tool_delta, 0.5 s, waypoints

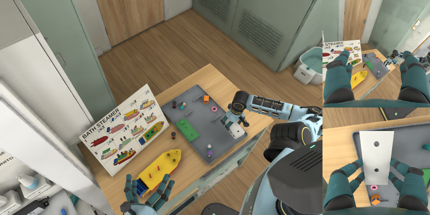R 306 1152 606, 0 100 0, -87 0 -49, 49, tips 19 -32 130, 19 34 131, -19 34 131, -19 -32 131. L -80 748 200, 20 18 96, 92 -38 -12, 112, tips 19 66 131, 19 -66 131, -19 -66 131, -19 66 131. Base. Camera 1241, -5 85 53, 100 6 0

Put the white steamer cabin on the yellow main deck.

R503700457500500568485t500521494i500465489m500465488r500533489 L500499500 B500500500
